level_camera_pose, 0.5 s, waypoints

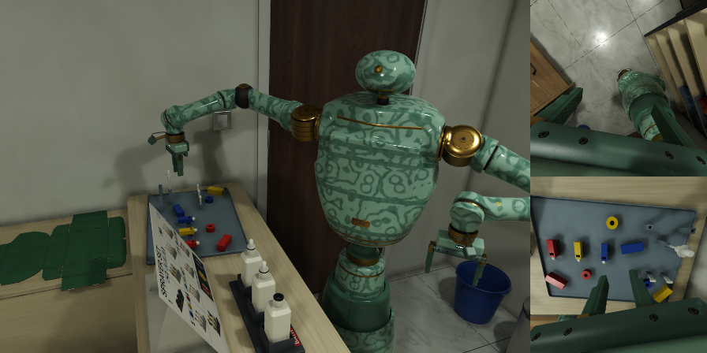R -322 626 1378, 0 100 -1, -53 1 85, 34. L 526 702 877, 0 100 0, -90 0 43, 110. Base. Camera 1694, 1 42 91, 100 -1 0
R419657595500600499447501585034 L631676469500600500410500543110 B500500500

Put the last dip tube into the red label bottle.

R402660623500600500447500585034
